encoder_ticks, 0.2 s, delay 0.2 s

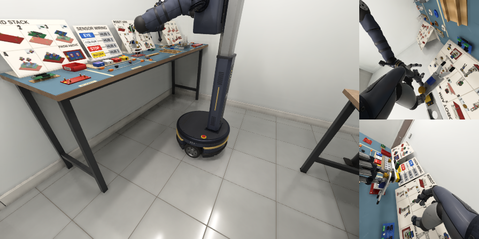R joints 80 36 -63 65 100 -60 -33, 701 -159 1103, 15 21 -97, 56 79 25, 34, tips 15 23 124, 23 71 125, 6 71 125, -10 40 66, -21 39 60. L joints 63 31 -85 110 -31 -42 11, 610 -26 1082, 100 0 -1, -1 99 -13, 9, tips 14 -29 124, 23 -62 125, 6 -43 67, -9 -40 59, -21 -40 54. Torso joints 729. Base. Camera -370 1203 1127, 39 -73 -55, -88 -48 2
2958,2455,1328,2790,3185,1365,1670,34,15,23,124,23,71,125,6,71,125,-10,40,66,-21,39,60,2769,2399,1079,3298,1696,1571,2179,9,14,-29,124,23,-62,125,6,-43,67,-9,-40,59,-21,-40,54,729,0,0,2048

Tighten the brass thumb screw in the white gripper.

2957,2455,1328,2792,3184,1365,1671,34,15,23,124,23,70,125,6,71,125,-10,40,66,-21,39,60,2490,2281,1283,3168,1114,1521,2851,8,15,-32,125,16,-66,126,6,-43,74,-10,-40,66,-21,-39,60,729,0,0,2048
